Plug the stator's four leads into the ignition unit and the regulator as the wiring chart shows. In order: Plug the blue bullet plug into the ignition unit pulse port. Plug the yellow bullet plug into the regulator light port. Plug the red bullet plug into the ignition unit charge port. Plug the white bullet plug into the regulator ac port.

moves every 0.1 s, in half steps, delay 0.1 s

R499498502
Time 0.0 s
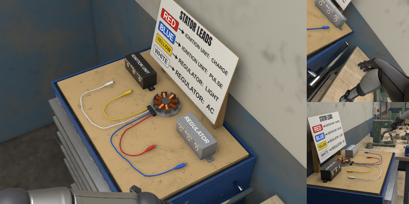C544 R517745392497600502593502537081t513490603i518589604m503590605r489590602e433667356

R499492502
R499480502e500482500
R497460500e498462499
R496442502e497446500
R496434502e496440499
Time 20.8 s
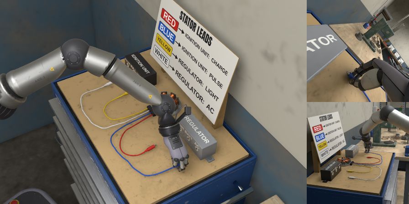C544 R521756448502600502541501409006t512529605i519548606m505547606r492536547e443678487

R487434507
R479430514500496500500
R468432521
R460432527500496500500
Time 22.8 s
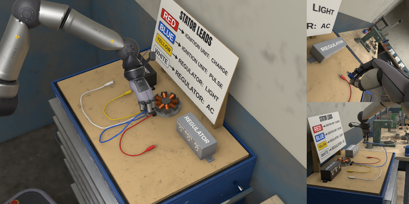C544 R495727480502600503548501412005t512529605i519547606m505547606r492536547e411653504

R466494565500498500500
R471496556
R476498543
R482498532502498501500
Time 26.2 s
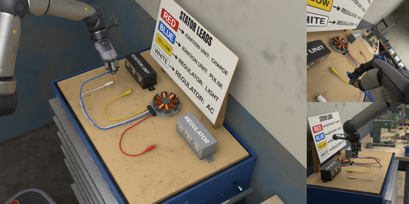C544 R463733533502600502550501413006t513528605i519547605m506547605r492536547e398653512

R461532553e520516513
R459536552e514520521
R460536550e506524528
R465534544503500500500e507522523
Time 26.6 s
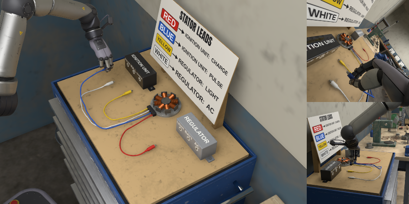C544 R457738542502600502550501413006t513528605i519547605m506547605r492536547e402655514

R470528538e513520516
R479522527e515516510
R485516519
R491508511
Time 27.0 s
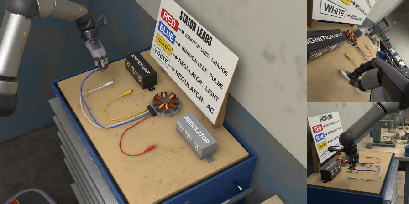C544 R452743548502600503550501413006t513528605i519547605m506547605r492536547e403659517

hold
hold
hold
hold
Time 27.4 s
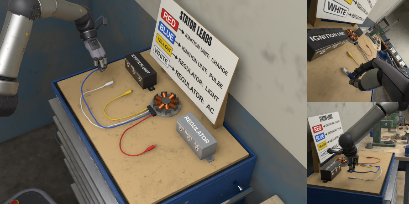C544 R451744550502600503550502413006t513528605i519547605m506547605r492536547e403660518

hold
hold
R498500499
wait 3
R504502501t503524490i499489495m498489494
R511508506500502500500t503528487i498487494m498487492
R520514511
R528518517500504500500t503529487m500487493
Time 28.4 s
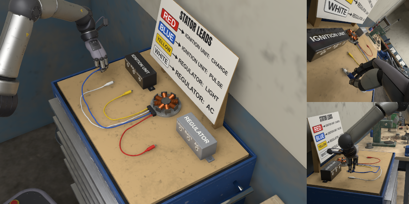C544 R452745550502600503549502413005t513529605i520546605m505546605r492536547e404660518

R533520519
R535518520500504500500
R535516520i498486494m503492496
R535514520500504500500
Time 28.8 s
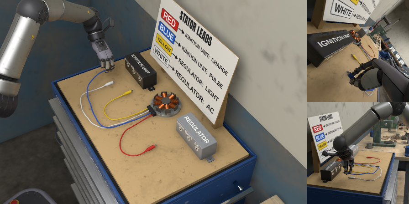C544 R458748553502600503548502412003t513530605i519547605m501544604r492536547e408665521

R537512521
R538510523t501520492i497490496m501492496
R533506519t501519492i496491496
R528504517m501490495
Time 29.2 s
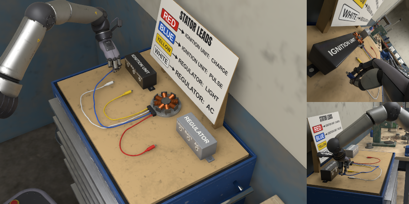C544 R464751557501600503546502411004t512530605i522547605m504547605r492536547e412671524

R520502513t502519492
R514500508
R508500506
hold
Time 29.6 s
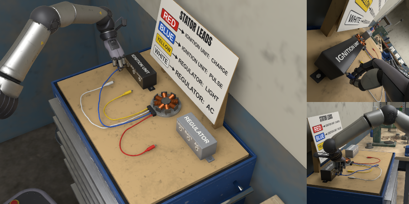C544 R467751559501600503546502411004t512530605i520546605m506547605r492536547e414675525

hold
Rm498489494
hold
hold
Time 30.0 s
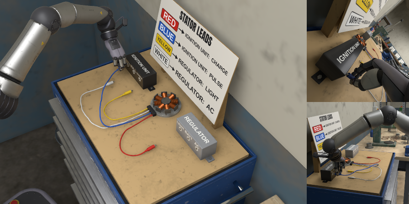C544 R468751559501600503547502411004t512530605i520546605m505547605r492536547e414676525

hold
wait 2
R498498499500502500500
R498498499499506502500
R497498500499510502500
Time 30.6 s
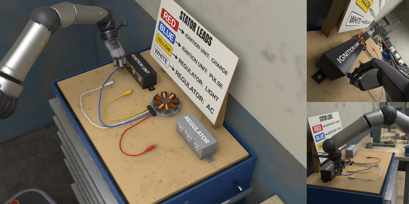C544 R468751559501600503546502411004t512530605i520546605m505547605r492536547e414676525

R497498500499514502500
R497498500499516502500
R497498500499518502500
R496500499499516502500
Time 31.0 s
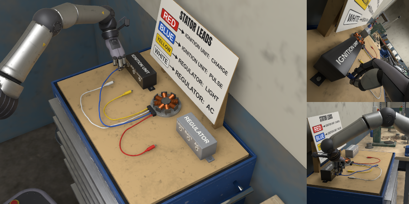C544 R468751559501600502539501408004t512530605i520546605m505547605r492536547e415678526

R497500500499514502500
R498498499499510502500
R498498499499508502500
hold
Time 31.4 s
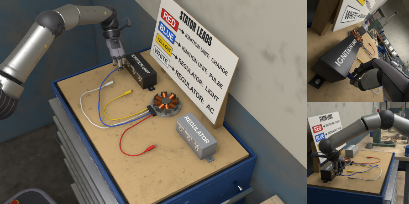C544 R467751559500600501532501405004t512530605i520546605m505547605r492536547e417680527

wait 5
R500498500
hold
R502498501
hold
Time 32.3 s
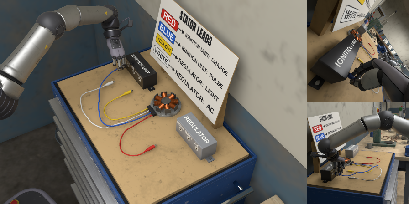C544 R468751559499600501531501405004t512530605i520546605m505547605r492536547e417681527

R502498501
hold
R502498501
hold
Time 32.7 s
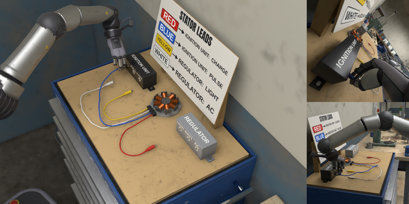C544 R468751559499600501531501405004t512530605i520546605m505547605r492536547e417682527

R502498501
hold
hold
R502498501
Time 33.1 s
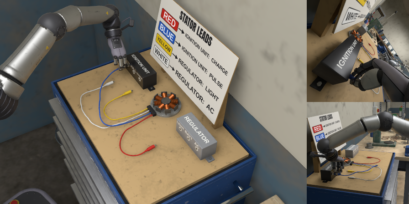C544 R469751559499600501531501405004t512530605i520546605m505547605r492536547e418683527

hold
R502500501
R500500503
R500500503t503522491i498490497m500488494
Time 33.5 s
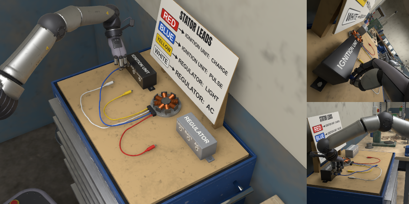C544 R469751559499600501531501405004t512530605i519546605m505547605r492536547e418683527

R502498504t504525489i498489496m500487493
R503498502t504527488i498488495m499485492
Rm498484491
R503500502t504526487i497489494m496488493
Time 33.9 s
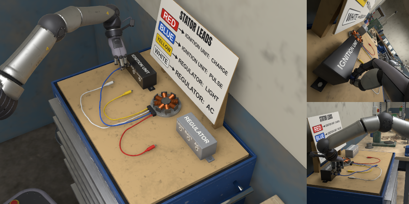C544 R469751560499600501531501405000t512533604i520544605m508545605r492536547e418684527

Rt502514493i498494497m498494497
R500500500t501506498i499497500m499498500
Rt501507497i500495499m498498499
R500498503t501508497m499497498
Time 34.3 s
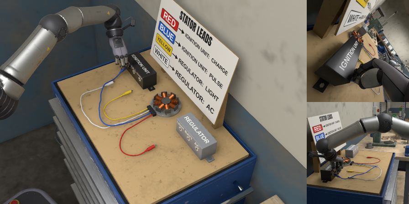C544 R470751560499600501531501405000t513539602i519544604m505542603r492536547e418684527

R500498503i498494498m500496498r500500501
Rt501505498i499497498m500498499
Rt500501500i499498499m501499500r500499503
Rr500499503
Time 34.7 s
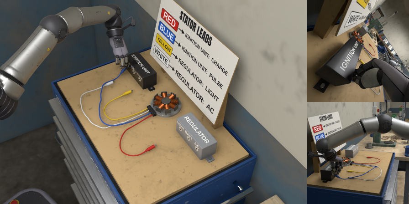C544 R470751560499600501531501405000t513538603i519543605m505542604r492536547e418685528

Rt500499501i500499500m500500501
hold
Rt500501500
Ri499498499
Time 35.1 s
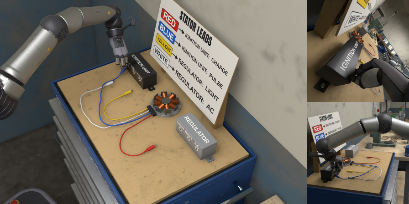C544 R470751560499600501531501405000t513536604i520543605m505543605r492535550e418685528

Rm500499499
hold
hold
Ri500498500
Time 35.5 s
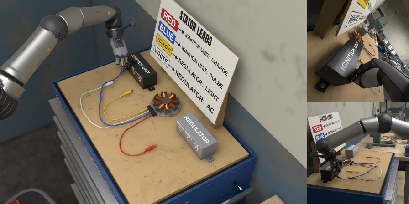C544 R470751560499600501531501405000t513536604i519543605m505543605r492535550e418685528

hold
hold
hold
Rt500502499
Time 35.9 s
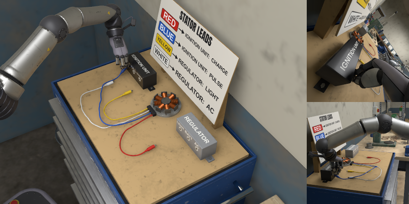C544 R470751560499600501531501405000t513536604i520543605m505543604r492535550e418685528

Re509500495
hold
R498498499t500501500i500499499r500500501e514498486
R497498498502496497500t500496501i500504500m500505501r500499502e508486486
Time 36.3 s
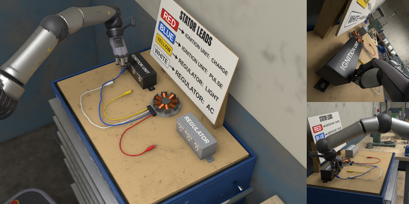C544 R470751560499600501531501405000t513536604i520543605m505543604r492535550e419685527

R497496498505494491500t500488501i502511500m501512501r500499504
R494494498508490486500t500485501i500513501m500513501r500499504
R492492497511486483500t500488500i500512500m500511500
R492492497512484482500r500500502
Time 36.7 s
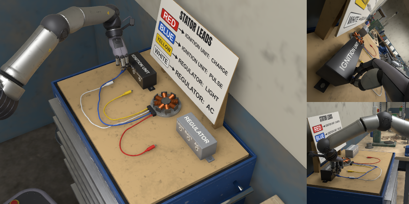C544 R470751560503600503534502406011t513528605i521551605m505552605r492534554e420682525

R492494497512484479500
R494496495512484479500i500501500
R494498495512484479500
R497500495513484480500
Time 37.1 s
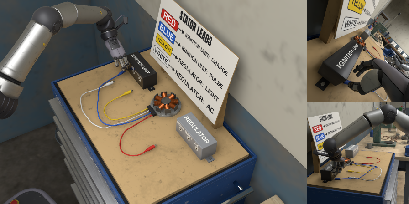C544 R470750560513599510542504409024t513521604i520558605m505558605r492534556e415674523

R495502493513484480500
R495504493513482480500
R495504493512482479500
R496506492512484479500
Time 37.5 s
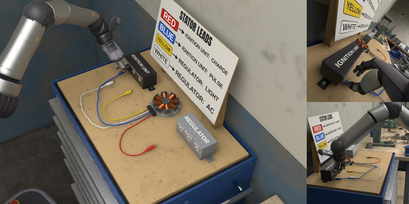C544 R470751560523596519551505414024t513521604i520558605m505558605r492534556e410668522

R498506493512484479500e469482501
R498506493513484480500
R497508495512484482500
R498506496511486483500
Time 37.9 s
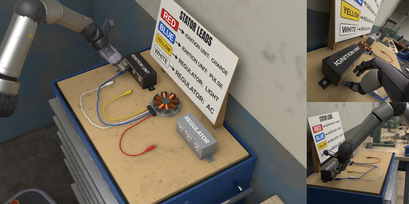C544 R470752559531591527559504419024t513521604i520558605m505558605r492534556e405665522

R497508498508488486500e478498508
R500506500507492488500e491500505
R502508501505494491500
R502508501503494492500e504504501
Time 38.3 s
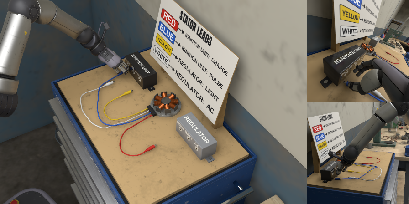C544 R470753559537586535565503424024t513521604i520558605m505558605r492534556e401664523

R502506501e508504499
R500504503502496497500e511502496
R502502501502498497500e511502496
R499502502
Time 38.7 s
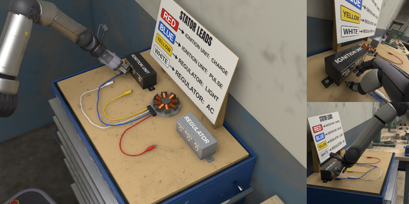C544 R471754560539585537567502426024t513521604i520558605m505558605r492534556e402664523

hold
hold
hold
R497498500496500505500
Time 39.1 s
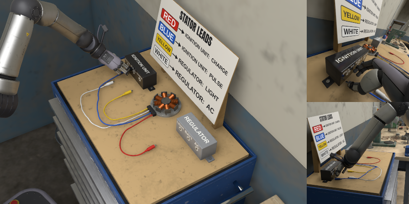C544 R471754560539584538567502426024t513521604i520558605m505558605r492534556e403665523

R496498499494502508500i500499500
R494496501489502514500
R493496502484502518500
R492496504480502522500
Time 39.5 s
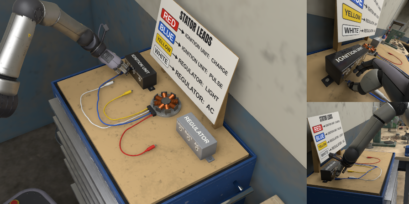C544 R471754560535587534567502426024t513521604i520557605m505558605r492534556e404664522

R492498504479502524500
R493498505480504525500
R495498503480504525500
R496500505480504525500
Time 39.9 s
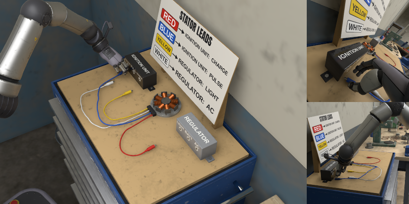C544 R469754560524594523565502424023t513521604i520557605m505558605r492534556e410666520

R498500503479502524500
R498500503479502524500
R498500503479502524500
R499500504483502522500
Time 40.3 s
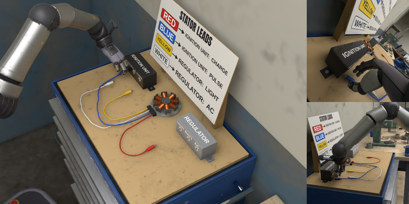C544 R469755561511599512564502423023t513521604i520557605m505558605r492534556e415670520

R500502503485502519500
R499504502490502513500
R499508502
R499508502
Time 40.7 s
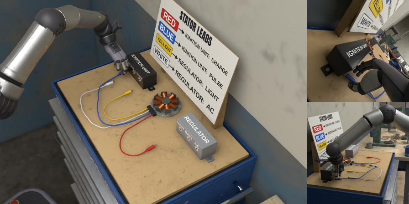C544 R469756561501600504563502422023t513521604i520557605m505558605r492534556e419675521

R499510502
hold
R500504500500500500500
hold
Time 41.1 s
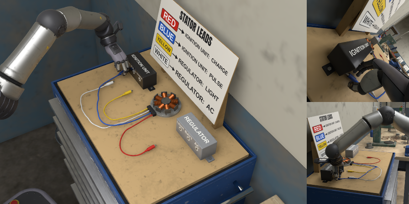C544 R469757561501600503562502422023t513521604i520557605m505558605r492534556e419677522

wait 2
Rt500503500i500498500m500497500
R497500500t500507499i499497499m500497499r500500499
R497502500t500503500i500498500m500497500r500499500
R497504500t501508498i499496499m500497499r500500499
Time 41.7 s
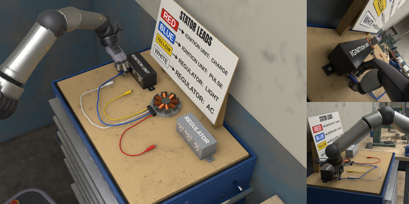C544 R469757561501600503562502422020t513523604i520556605m505556605r492534556e419677522

R498506499t500498501i500500501m500500501r500500501
R498506499t500505499i500498500m500498500r500501499
R498508499t499496501i501501501m500501501r500500501
R497508500
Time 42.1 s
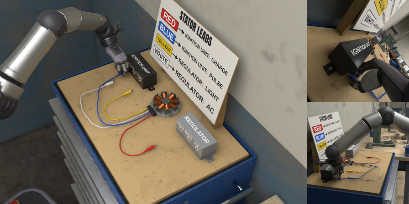C544 R469758561501600503562502422015t513527604i520554605m505554605r492534555e419677523

R497508500t500496501
Ri500502500
hold
Ri500502500
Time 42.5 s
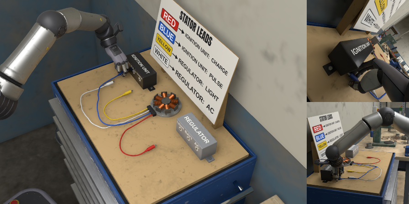C544 R469759561501600503562502422016t512525604i520554605m505554605r492534556e419678523

R498506499i500502500
Rm501501500
Rt500498500
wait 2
Rt500498501
hold
Rt501507498i500498499m499497499r500500499
Rt502516495i499492498m499492497r500500497
Rt503524490i498488496m499488495
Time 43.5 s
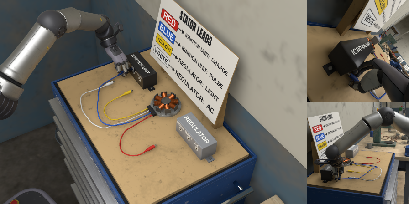C544 R469759561501600504562502422017t513525604i520555605m506555605r492534556e419677523

Rt502520492
R497504500i499491497m500490496r500500498
Rr500500498
R497506500t501517493r500500498
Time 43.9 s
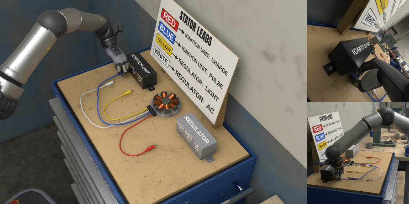C544 R469759561501600503562502422006t514532602i519551604m505551604r492534553e419678523

Ri499490497m499490496r500500498
hold
Rr500500498
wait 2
Rt501518492i498491497r500501498
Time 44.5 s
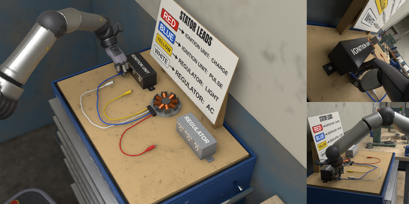C544 R469759561501600503562502422006t514532603i520550604m506550604r492534549e419678523

hold
hold
hold
R497506500r500501499
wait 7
R497500500500502500500
R496498499499504502500
R494494498499506502500
R493488499500508503500
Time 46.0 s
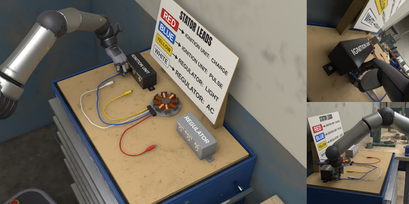C544 R469759561501600503562502422006t514532603i519550604m506550604r492536547e419678523

R491482498502508501500
R492480497500510500500
R492480497500510500500
R492480497500510500500
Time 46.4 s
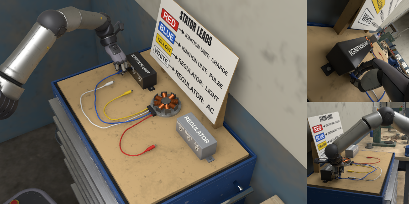C544 R468757561500600503558502419006t513532603i519550604m506550604r492536547e419677523

R491480498500510500500
R491480498500510500500
R491482498500510500500
R491486498500508500500
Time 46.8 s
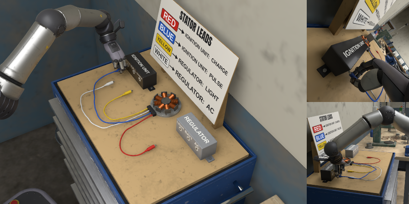C544 R467754560500600503554502416006t513532603i519550604m506550604r492536547e419676522

R494488498500506500500
R494492498500504500500
Rt500518493m499490495r500501500
R497496500500502500500
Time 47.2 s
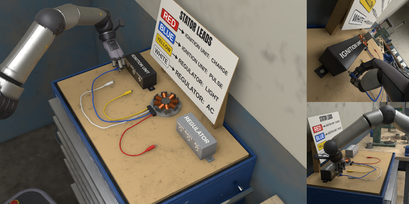C544 R466752560501600503550502414006t513532603i519550604m506550604r492536547e418675522

R498498499
hold
hold
hold
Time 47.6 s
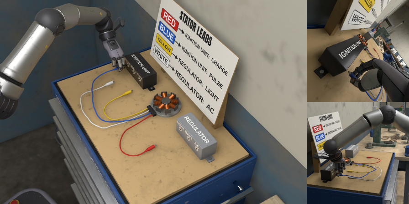C544 R466752560500600503550502413006t513532603i519550604m506550604r492536547e418675522

hold
R500498500501500498500
R503498502502500497500
R505496504
R508496503502502494500
R506498502
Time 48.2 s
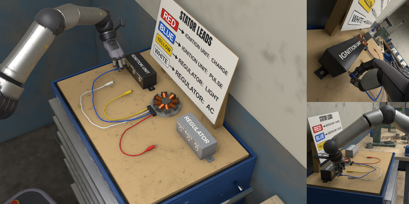C544 R467752560501600504550503413006t513532603i519550604m506550604r492536547e418675522

R506498502502502494500
R504498501
hold
R502496501501500498500
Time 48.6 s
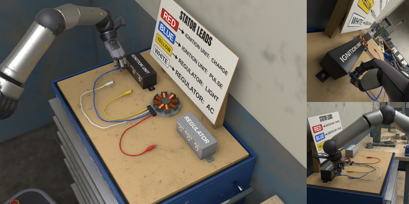C544 R468752560504600505549502413006t513532603i519550604m506550604r492536547e418676523

hold
hold
hold
hold
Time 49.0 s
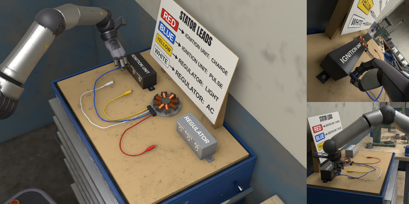C544 R469752561505600505549502413006t513532603i519550604m506550604r492536547e418676523

R500498500
hold
R502500501
R502500501
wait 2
